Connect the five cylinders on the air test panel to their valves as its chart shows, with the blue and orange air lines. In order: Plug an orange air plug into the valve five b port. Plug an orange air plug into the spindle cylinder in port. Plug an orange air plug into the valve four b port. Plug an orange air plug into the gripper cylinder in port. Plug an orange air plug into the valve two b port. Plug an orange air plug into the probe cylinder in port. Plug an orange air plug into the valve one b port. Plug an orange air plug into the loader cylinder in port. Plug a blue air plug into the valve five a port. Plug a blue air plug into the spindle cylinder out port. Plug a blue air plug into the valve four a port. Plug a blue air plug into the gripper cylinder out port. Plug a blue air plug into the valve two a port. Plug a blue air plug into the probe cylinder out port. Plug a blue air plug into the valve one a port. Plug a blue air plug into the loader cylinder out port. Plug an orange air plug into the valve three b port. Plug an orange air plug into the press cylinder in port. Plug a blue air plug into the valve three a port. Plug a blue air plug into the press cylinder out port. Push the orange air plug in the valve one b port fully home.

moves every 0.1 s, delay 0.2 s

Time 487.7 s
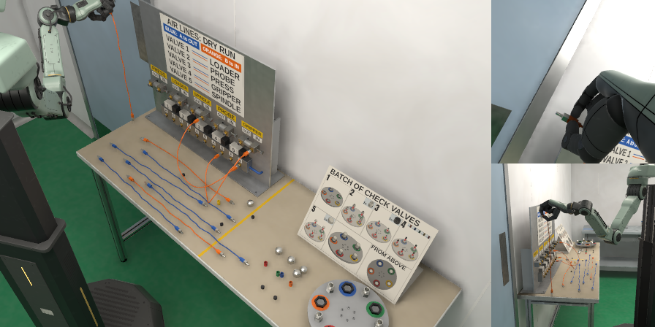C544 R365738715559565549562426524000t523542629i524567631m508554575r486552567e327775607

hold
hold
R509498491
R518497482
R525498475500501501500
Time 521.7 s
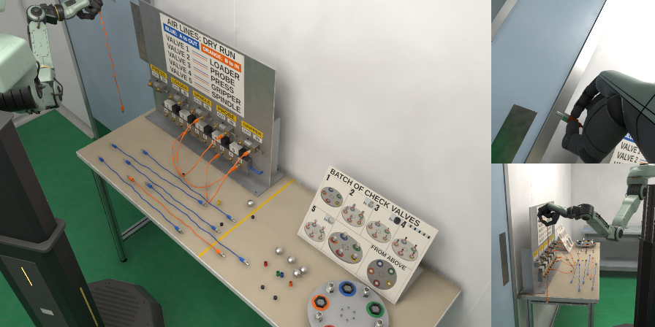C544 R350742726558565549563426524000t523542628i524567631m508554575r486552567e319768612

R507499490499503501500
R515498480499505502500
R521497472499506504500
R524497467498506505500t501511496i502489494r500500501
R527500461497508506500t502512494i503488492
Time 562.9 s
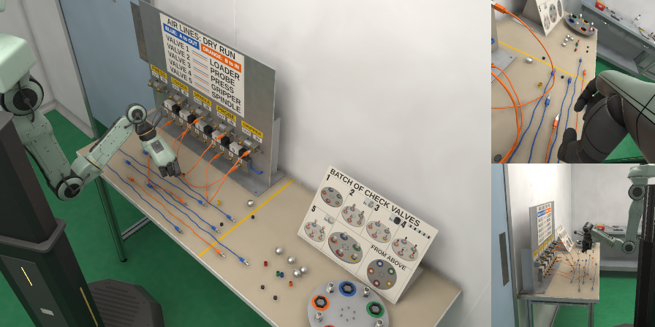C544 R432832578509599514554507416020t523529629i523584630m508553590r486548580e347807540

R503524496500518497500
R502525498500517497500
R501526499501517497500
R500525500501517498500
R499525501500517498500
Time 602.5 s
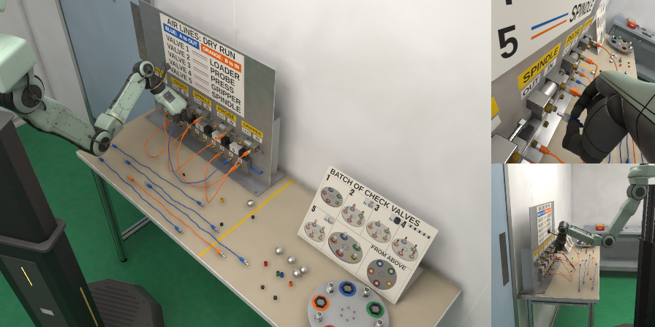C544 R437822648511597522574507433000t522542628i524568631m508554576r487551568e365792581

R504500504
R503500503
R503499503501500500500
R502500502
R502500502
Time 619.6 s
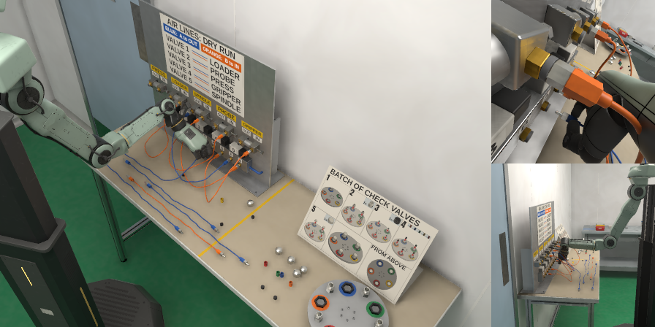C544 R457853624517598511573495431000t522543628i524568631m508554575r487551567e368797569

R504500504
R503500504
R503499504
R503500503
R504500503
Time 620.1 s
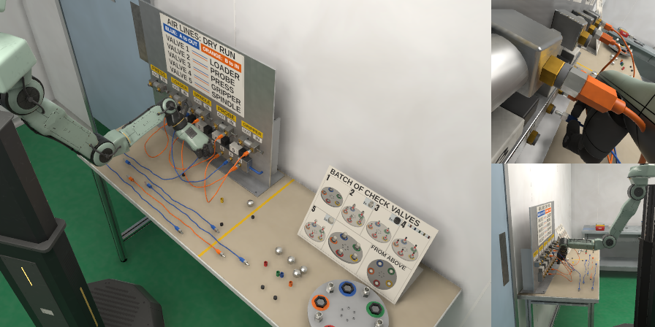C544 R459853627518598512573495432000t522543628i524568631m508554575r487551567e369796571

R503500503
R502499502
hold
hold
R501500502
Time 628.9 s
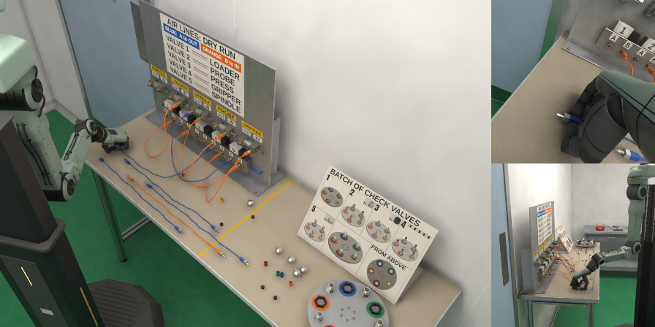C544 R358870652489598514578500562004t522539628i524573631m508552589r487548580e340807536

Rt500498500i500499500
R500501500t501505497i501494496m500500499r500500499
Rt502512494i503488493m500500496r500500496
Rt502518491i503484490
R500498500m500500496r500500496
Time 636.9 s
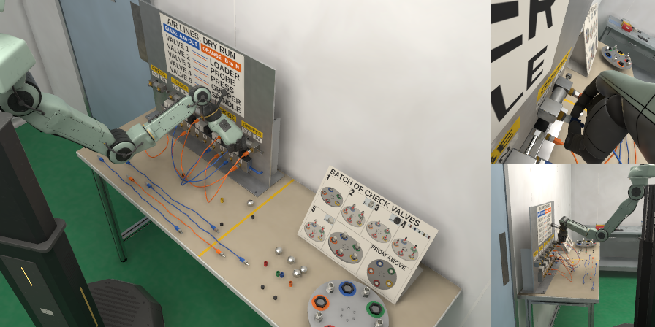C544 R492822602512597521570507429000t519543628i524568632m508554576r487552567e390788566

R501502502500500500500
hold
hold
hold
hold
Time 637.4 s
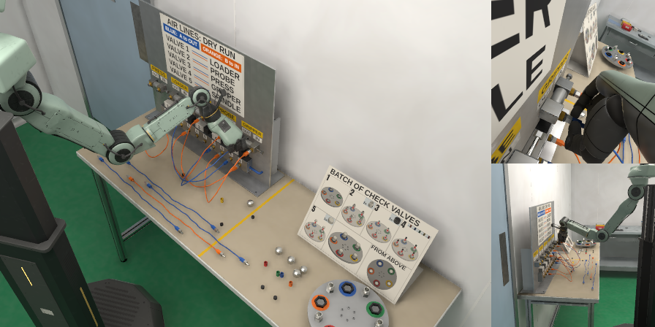C544 R492822603513597521570507429000t519543628i524568632m508554576r487552567e390788566

hold
R500501501
R499501500
hold
hold
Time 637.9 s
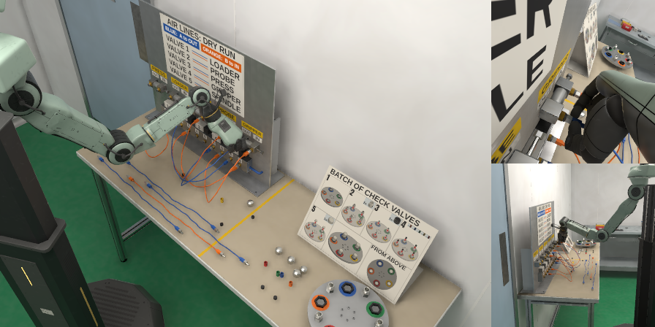C544 R492822603513597522570507429000t519543628i524568632m508554576r487552567e390788565

Rt503509495i502490494
Rt499500500i500499500
Rt500499500i500501500
hold
Rt500499500i500501500
Rt500498500i500501500
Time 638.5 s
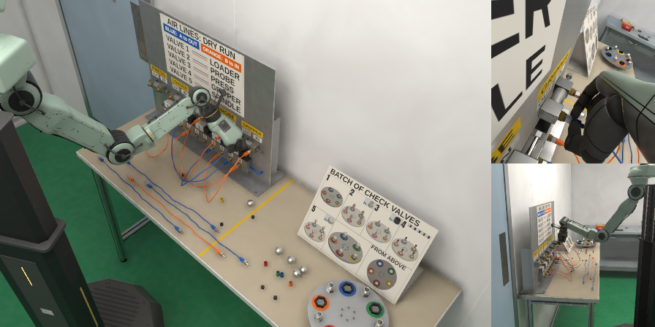C544 R492822603512597521570507429001t519542628i525569632m508554576r487552567e390788565

Rt500494501i499506500m500500501r500500501
Rt502493501i499508499m500499506r500498505
Rt502496500m500498509r500499506
Rt503500500i500501499m500498509r500499506
R497496497t501503500m500500507r500499506
R492491492t501503500m500501505r500498505
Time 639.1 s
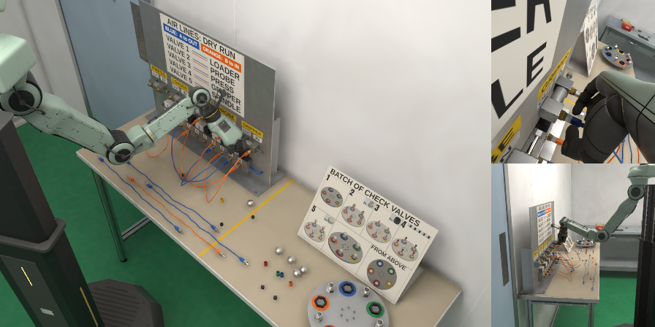C544 R492822603512597521570507429009t521536629i524577631m508552584r487551573e390788565

R486486489500498500500i500499500r500498505
R481483489500494500500i500499500
R474485493500489500500
R466493501500485499500
R461500507500483499500t500496500i499503500
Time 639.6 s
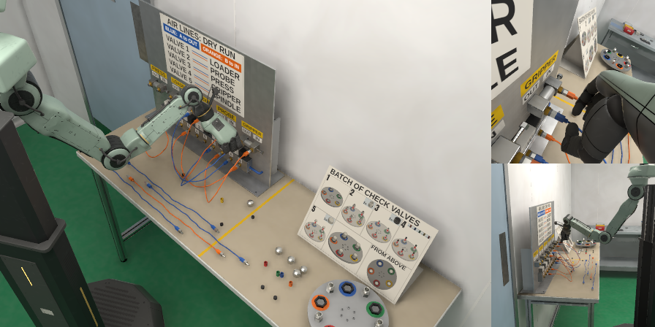C544 R483815598511597523576506436006t522539629i524575631m508553589r487548580e383793561

R460504510500482500500
R460505512501482500500
R461506511501482500500
R462507511501482499500
R462507511501482499500
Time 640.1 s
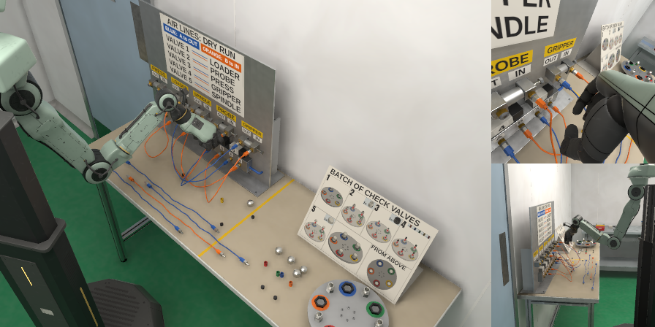C544 R461817603505597525593505464011t522535629i523578631m508553589r487548580e366802553

R462507511501483500500
R463508511501483500500
R464509511501482500500
R464509511502482501500
R465508510502482501500
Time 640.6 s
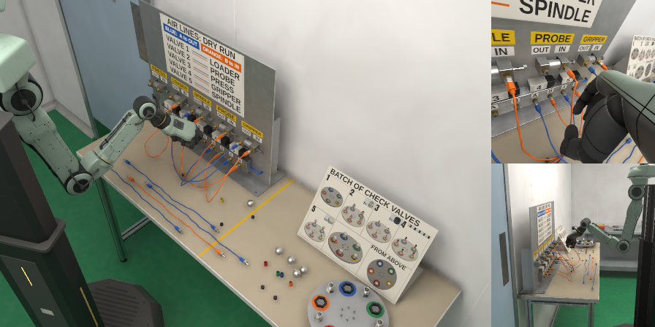C544 R440821609498596527600503497011t522535629i523578631m508553589r487548580e351806543

R465508510501482500500
R465509510501482500500
R466509510502482500500
R467508510502483501500
R467508511501483501500
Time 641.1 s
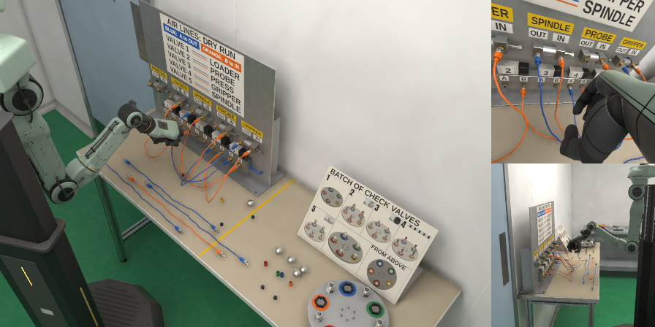C544 R420825615489596526595502531011t522535629i523578631m508553589r487548580e340807535

R467509510501482500500
R467509510502482500500
R467510510502483501500
R468511510501483501500
R470514510501482501500
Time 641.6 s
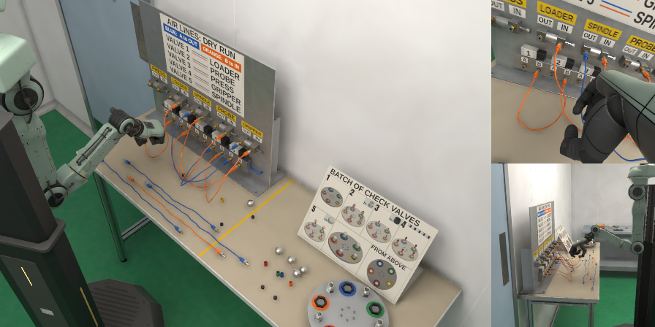C544 R401830620481595523580501561011t522535629i523578631m508553589r487548580e334807528

R472517509501482501500
R474522508501483501500
R476529507501483501500
R479534507502483501500
R481539507502484502500
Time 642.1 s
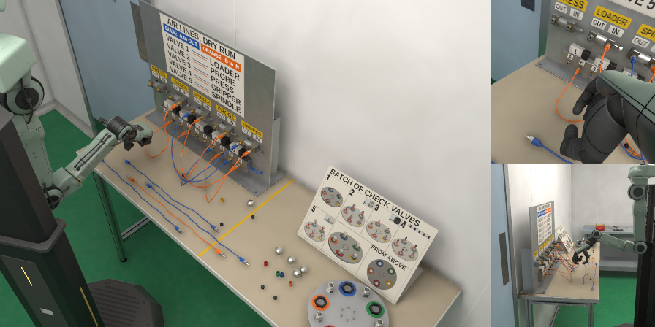C544 R385841625474595516555501584011t522535629i523578631m508553589r487548580e331806525

R485540505501490502500
R490537503501497501500
R494529501501503500500
R497518499501506500500
R499508499500505500500
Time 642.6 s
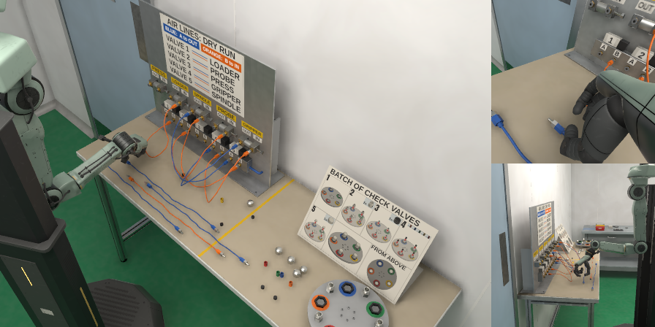C544 R378860627470594514542500591011t522535629i523578631m508553589r487548580e331806524

R500503500
hold
R501500500
hold
R497503501
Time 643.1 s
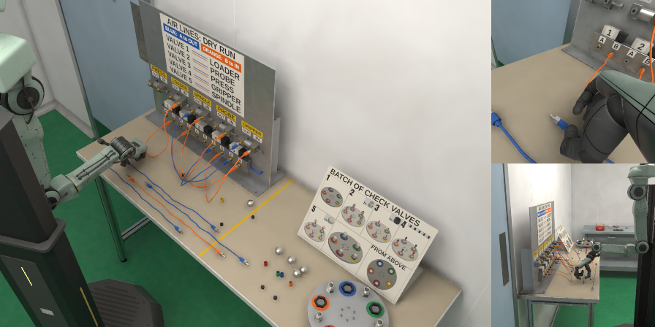C544 R378863627470594515546500589011t522535629i523578631m508553589r487548580e330806523

R492509505501501500500
R491513505
R496513502
R499511500
R500508500
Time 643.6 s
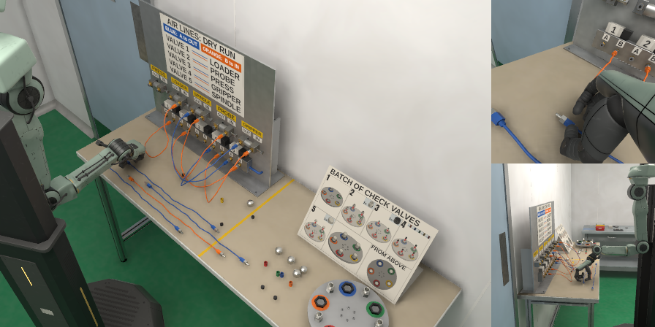C544 R375867628470594516547500588011t522535629i523578631m508553589r487548580e330806522

R500505500
R500503500
hold
hold
R500501500500500501500t500502500i500498499
Rt500505500i501495500
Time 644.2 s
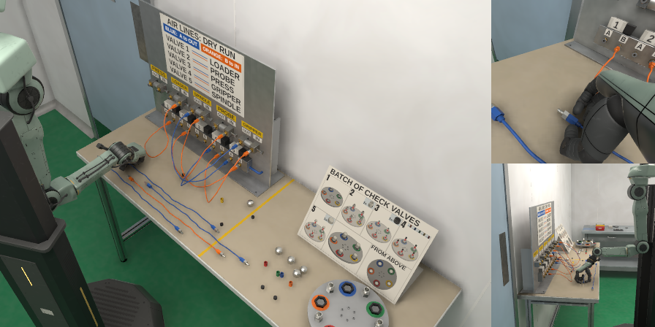C544 R375870628470594516547499588011t522535628i523578631m508553589r487548580e330806522

hold
Ri501495500
Ri501495500
Ri500495500
Rt500497500i500499500
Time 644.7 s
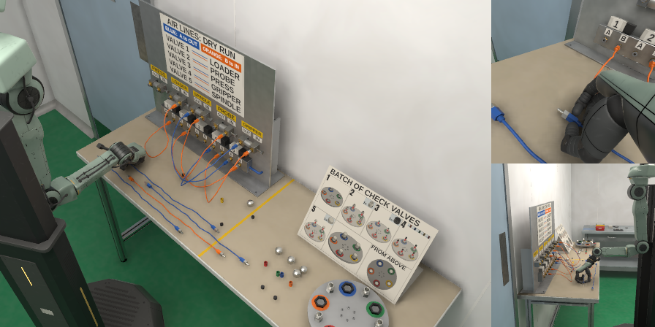C544 R375870628470594516547500588004t523539628i524572631m508553589r487548580e330806522

Rt500501499i500498498m500500499r500500499
R500500500m500499498r500500497
R500497500t500504499i500496498m500499497
R500493500
R502490498i500498500m500500498r500500499
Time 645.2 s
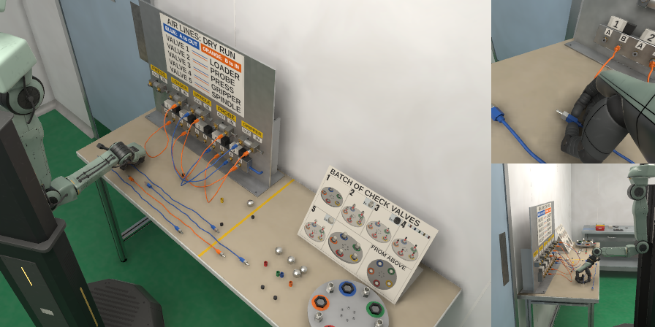C544 R375870628470594516547500588003t522539628i524569630m508552588r487548578e330806522

R504487497t500504499i500497500m500500498r500501498
R503487497i501496499m500500497r500501497
R502488498t501505498i501495498m500500497r500500497
R501493499t501506498i501494497m500500496r500500497
Rt501507497r500501497
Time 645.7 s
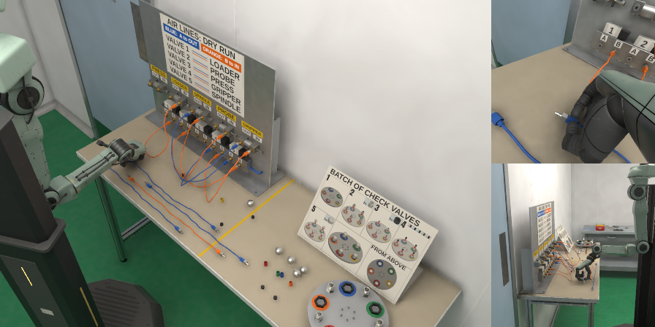C544 R376864627470594517547500588000t522541628i525568631m508552584r487549575e330806522

Rt501508497i501493497m500500497r500501497
Rm500501497r500501497
R500499500t501509497i502491496m500501497
R500495501500496500500t501509496m500501497r500501498
R500488503500493499500
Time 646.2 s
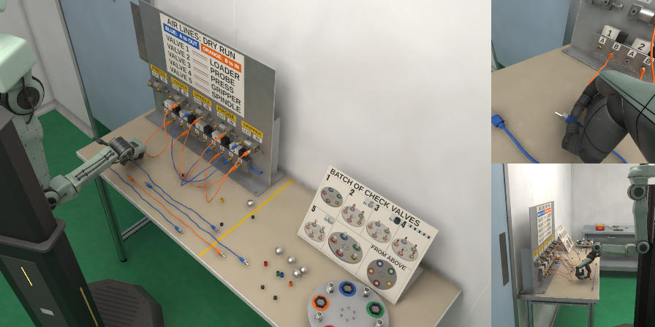C544 R376862627470594516547500588000t522541628i524567631m508553579r487550570e330806522

R499478507500495499500
R498470511i501491495m500501499r500501499
R497464512500505500500
R496462512500513499500t501511495i501489494
R497464512500517499500t502513494i503488493
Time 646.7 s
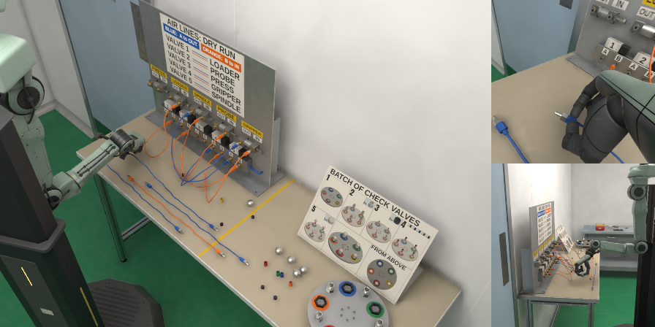C544 R376851631470594515542499591000t522542629i525567631m508554576r487552568e332806525

R498468512500518499500t502513493i503487492
R501473512500518499500t502514493
R503476512500518500500i500486491m500499501
R506479514500518500500t502514493i500486491r500499501
R508481515500518499500t502515492i499485490
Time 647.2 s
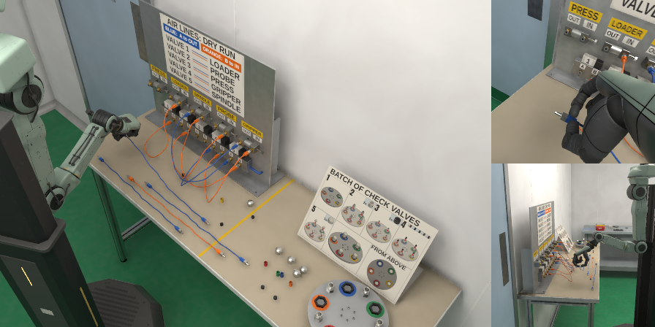C544 R376834637478595523569498572000t523542629i528567631m508554576r487552568e336807526

R511483515500518499500t502516491
R513485516499518499500
R515488517499518500500
R517490517499517500500t503517490i504483489
R518492517499517499500
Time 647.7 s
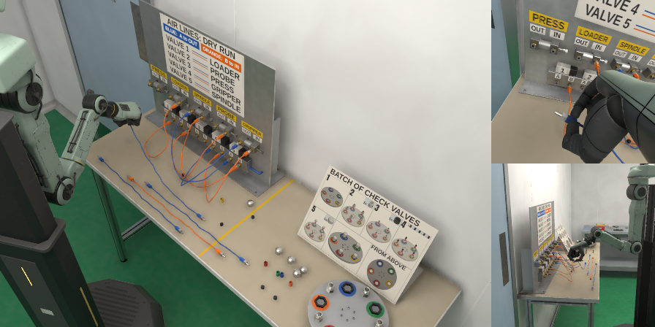C544 R382824646488595529590498544000t522542629i525567631m508553577r487551569e341807539

R518493517499518499500t503519489i504482488m500500499r500501499
R518494517499518499500
R519495518499518499500
R519498518499518499500
R519502517499518499500
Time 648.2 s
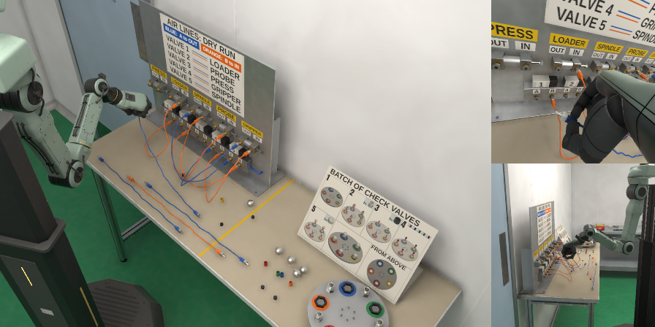C544 R392820655499595530599497511000t523542629i525567631m508553576r487552568e345804557

R517508516499518499500
R515513515499518499500
R511519512500518499500
R508524508500518500500
R507529505499518500500
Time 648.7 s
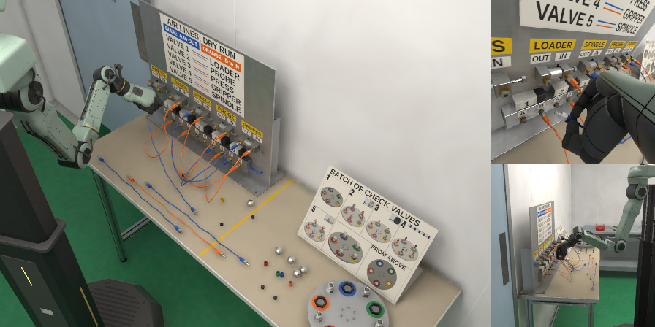C544 R402824664510596527597496476000t523542629i525567631m508553576r487552568e348799574

R508533501499518500500
R516536494499517500500
R524536488498515500500
R527529486499513500500i504481488
R525521487499511500500
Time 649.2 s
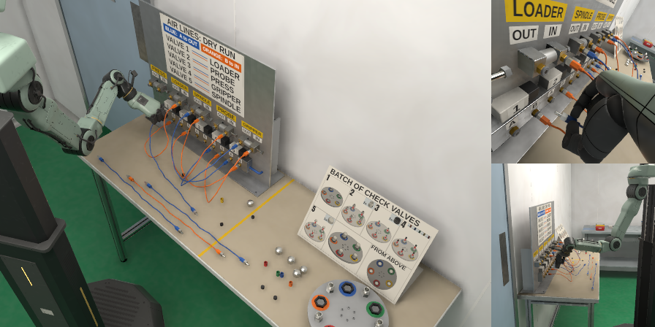C544 R409842664519596520583495445000t523542629i525567631m508553576r487552568e352794583

R518516494499507500500
R511514500
R505508502
Rt502518491i504482489m500501499r500500499
Rt501514493i503486492
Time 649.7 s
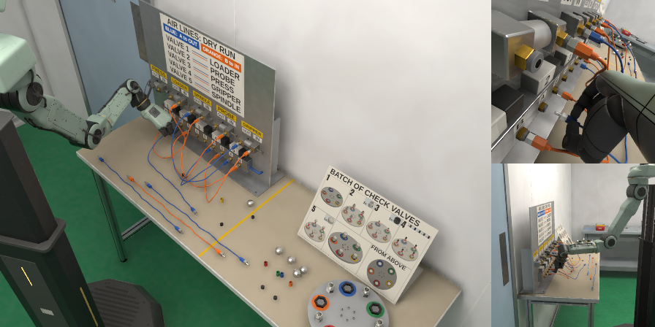C544 R420853660521596516575494434000t522542629i524567632m508553576r487552568e356791587

Rt501510495i502490494m500501498
Ri502489494m500500499
hold
R501500501m500500501
R502500503500501501500
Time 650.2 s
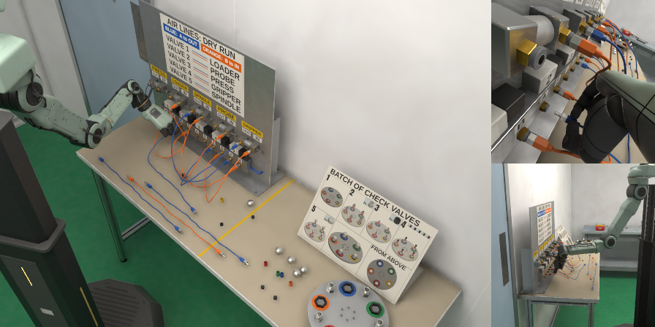C544 R420853660521596516575494434000t522542629i524567632m508554574r487552567e356791587

R503500504500502501500
R504500505500502501500
R504500505500502501500
R504499504
R503499503
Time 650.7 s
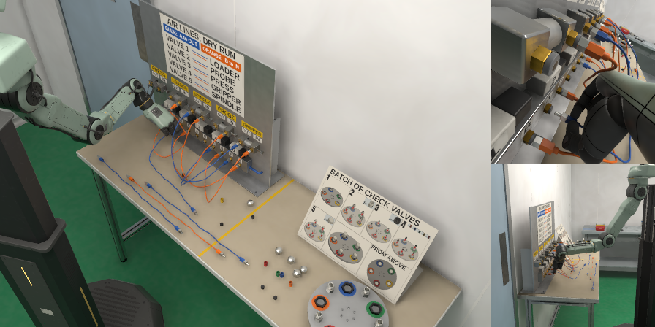C544 R421853662521597515573495432000t522542629i524567632m508555575r487552567e358788591

R503500503501500499500
R503501503503500498500
R502500503t501511495
R501500502501499499500t502513494i503487492
R500500500500500500500t502515493i503485491
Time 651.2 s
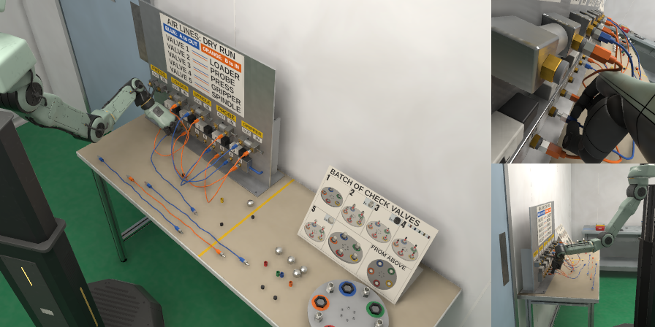C544 R423853664523596518573496431000t522542629i524567632m508555575r487552567e358788591

R500500500499500501500t502516492i503484490
Rt502515492
hold
hold
hold
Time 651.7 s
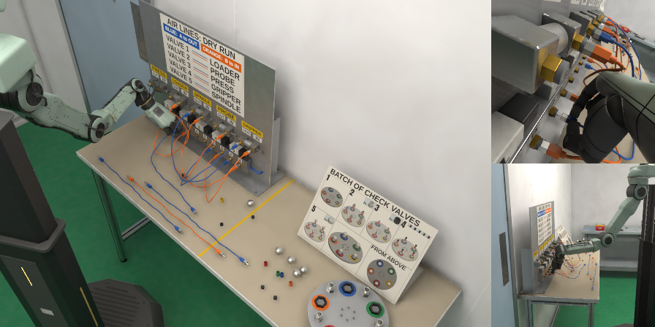C544 R423853664522596517573495431000t522543629i525567632m508555575r487552567e358788591

Rt503517490i503482488
R501499502501500498500t503514493i503485491
R502498504503501496500
R503498505503501496500t504516491i504483489
R504498506502500497500t503518490i504481488
R504497506502500498500t504519489i505480486
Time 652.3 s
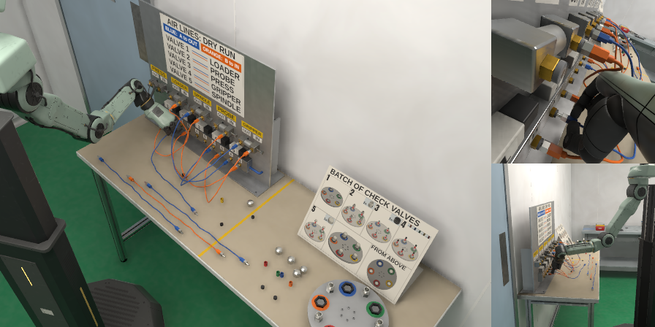C544 R423853664526595520572495431000t522543629i524567632m508555575r487552567e358788591

R505497507
R506497508
R507496510
R507496511
R507497510
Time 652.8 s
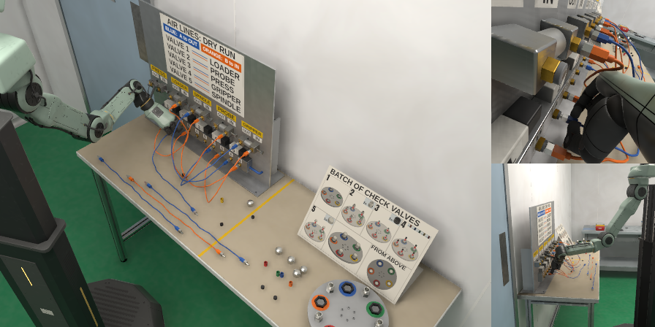C544 R424853666528594521572494430000t520543629i524567633m508555575r487552567e358787592

R501501501500500500500
hold
hold
hold
hold
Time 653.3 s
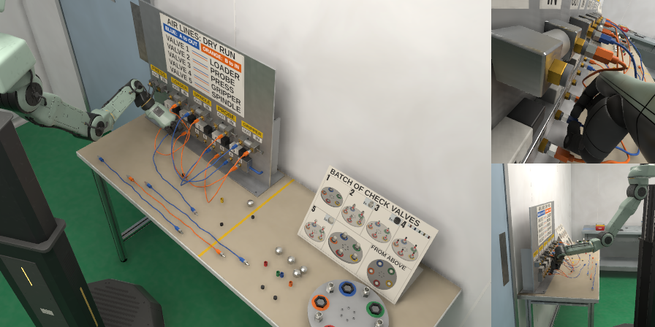C544 R425853666528594520571494430000t521543629i524567632m508555575r487552567e358787592

hold
R500500501
R499500500t504519489
hold
hold
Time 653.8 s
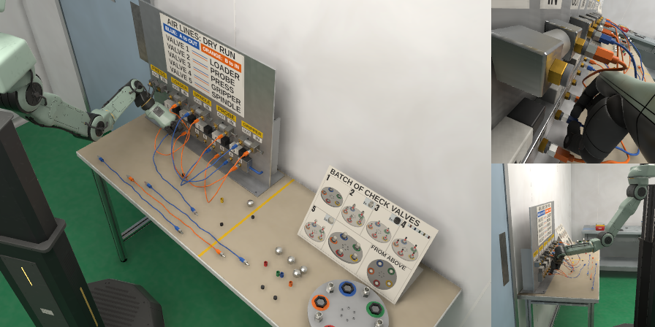C544 R424853666528594521571494430000t521543629i524567632m508555575r487552567e358787592

R499500499t502510495i502489494
Rt500499500i500499500
Ri500501500
Rt500499500
Rt500499500i500501500
Rt500498500i500501500
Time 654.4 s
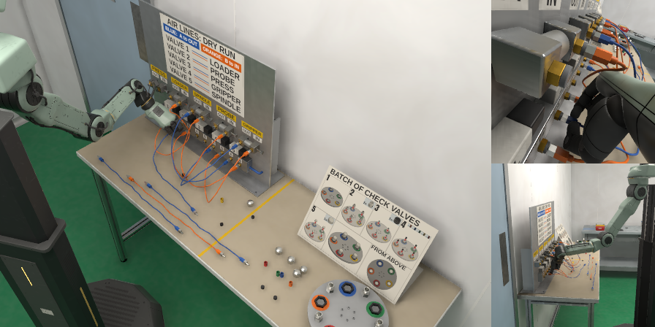C544 R424853666528594521571494430001t521542629i524569633m508555575r487552567e358787592

R500501500t499494500i499505499m500500501r500500501
Rt500492500i499508498m500499506r500498506
Rt501492500m500497509
Ri500502499m500498509r500499506
R497499500500498500500t502494501i500499500m500500507r500499506
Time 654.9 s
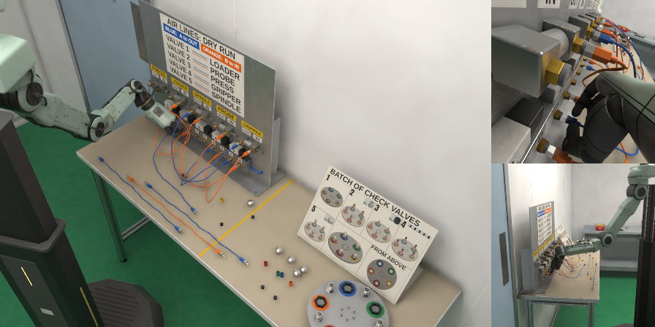C544 R424853665528594521571494430008t521538628i523576631m508553581r487550572e358787592

R493496496500495500500i500498500m500501505r500499506
R486492491499494500500t501496501r500499505
R478486488499494500500t500498500m500500502
R471480494499495500500t499503500
R466476508499496500500t499505501
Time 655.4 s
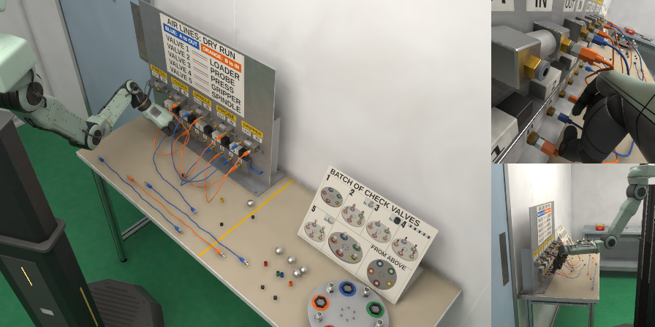C544 R418850662525594522577495436012t523533628i524575631m508553589r487549579e354794583

R469469515499496501500t499498501i499506500
R477459512498497501500t500494500i499508499
R485453502498497501500t500494500i499507500
R493450492499497501500
R502457479499497501500
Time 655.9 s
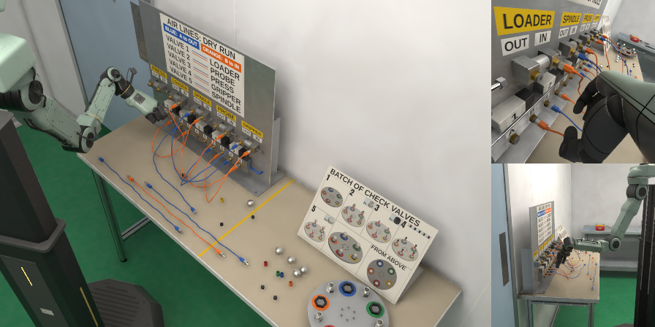C544 R404830666523595522582494442018t522530629i523582630m508553589r487549580e348794584

R511471466498497501500i500501500
R517487457498498501500
R520497454498500501500
R521503452498503501500
R520507452498506501500
